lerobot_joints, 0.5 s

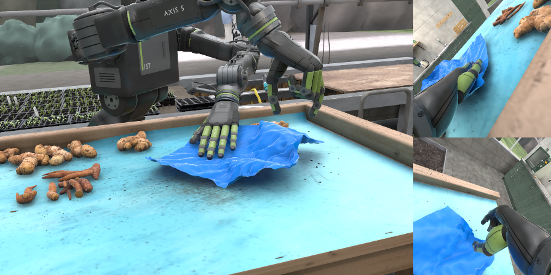R joints 97 42 -84 52 90 -67 -4, 667 -348 1025, -4 0 -100, 97 24 -4, 30, tips 15 16 124, 15 78 126, 6 43 74, -10 40 66, -21 40 59. L joints 77 -5 -91 72 73 -37 6, 452 -256 866, 6 -21 -98, -25 94 -22, 30, tips 55 -104 74, 26 -142 98, 4 -155 101, -17 -144 99, -39 -123 85. Torso joints 375. Camera 843 -971 1181, -48 82 -31, 87 49 -5
{"right_j1.pos": 97.3, "right_j2.pos": 41.9, "right_j3.pos": -84.2, "right_j4.pos": 52.2, "right_j5.pos": 90.2, "right_j6.pos": -66.9, "right_j7.pos": -3.6, "right_grip.pos": 31, "right_thumb_x.pos": 15.0, "right_thumb_y.pos": 15.7, "right_thumb_z.pos": 123.9, "right_index_x.pos": 14.9, "right_index_y.pos": 78.1, "right_index_z.pos": 125.6, "right_middle_x.pos": 6.3, "right_middle_y.pos": 43.3, "right_middle_z.pos": 73.8, "right_ring_x.pos": -10.2, "right_ring_y.pos": 40.2, "right_ring_z.pos": 65.7, "right_little_x.pos": -21.4, "right_little_y.pos": 39.5, "right_little_z.pos": 59.3, "left_j1.pos": 76.8, "left_j2.pos": -5.4, "left_j3.pos": -91.2, "left_j4.pos": 72.2, "left_j5.pos": 72.6, "left_j6.pos": -36.7, "left_j7.pos": 5.5, "left_grip.pos": 31, "left_thumb_x.pos": 55.0, "left_thumb_y.pos": -103.7, "left_thumb_z.pos": 73.9, "left_index_x.pos": 26.2, "left_index_y.pos": -142.3, "left_index_z.pos": 98.3, "left_middle_x.pos": 4.0, "left_middle_y.pos": -154.5, "left_middle_z.pos": 101.2, "left_ring_x.pos": -17.3, "left_ring_y.pos": -143.5, "left_ring_z.pos": 99.1, "left_little_x.pos": -39.5, "left_little_y.pos": -122.8, "left_little_z.pos": 84.9, "t1.pos": 374.9}

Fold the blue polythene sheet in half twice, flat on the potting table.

{"right_j1.pos": 99.4, "right_j2.pos": 43.4, "right_j3.pos": -82.3, "right_j4.pos": 47.3, "right_j5.pos": 91.4, "right_j6.pos": -71.5, "right_j7.pos": -10.1, "right_grip.pos": 31, "right_thumb_x.pos": 14.7, "right_thumb_y.pos": 15.0, "right_thumb_z.pos": 124.5, "right_index_x.pos": 14.9, "right_index_y.pos": 78.5, "right_index_z.pos": 125.4, "right_middle_x.pos": 6.3, "right_middle_y.pos": 43.3, "right_middle_z.pos": 74.0, "right_ring_x.pos": -10.2, "right_ring_y.pos": 39.8, "right_ring_z.pos": 65.8, "right_little_x.pos": -21.0, "right_little_y.pos": 39.5, "right_little_z.pos": 58.8, "left_j1.pos": 76.8, "left_j2.pos": -5.5, "left_j3.pos": -91.2, "left_j4.pos": 72.0, "left_j5.pos": 72.8, "left_j6.pos": -36.9, "left_j7.pos": 5.3, "left_grip.pos": 30, "left_thumb_x.pos": 55.4, "left_thumb_y.pos": -103.4, "left_thumb_z.pos": 74.6, "left_index_x.pos": 27.2, "left_index_y.pos": -141.0, "left_index_z.pos": 99.7, "left_middle_x.pos": 4.2, "left_middle_y.pos": -153.8, "left_middle_z.pos": 102.1, "left_ring_x.pos": -17.6, "left_ring_y.pos": -142.6, "left_ring_z.pos": 99.3, "left_little_x.pos": -39.5, "left_little_y.pos": -122.1, "left_little_z.pos": 85.8, "t1.pos": 374.9}
